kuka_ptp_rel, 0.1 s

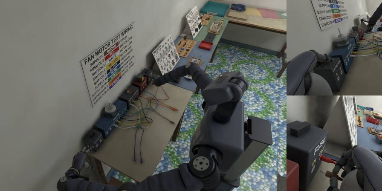R joints 80 58 -126 65 -145 57 -27, 564 -657 40, 40 -26 -88, -11 -97 23, 0, tips 17 34 106, 19 56 108, 7 44 68, -10 42 60, -22 40 54. L joints 64 31 -56 29 132 -85 -75, 638 241 152, -16 -58 -80, -44 77 -47, 96, tips 15 12 123, 21 -106 124, 4 -106 125, -13 -107 122, -28 -104 102. Torso joints 733. Camera 188 613 1166, 25 -67 -70, -93 -37 1

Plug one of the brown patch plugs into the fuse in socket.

R: PTP_REL {A1 -0.04, A2 -0.40, A3 0.14, A4 -0.51, A5 0.32, A6 -0.04, A7 -0.30}
R: GRIP(0.0)
L: PTP_REL {A1 -0.04, A2 0.06, A3 0.01, A4 0.16, A5 0.01, A6 0.06, A7 0.06}
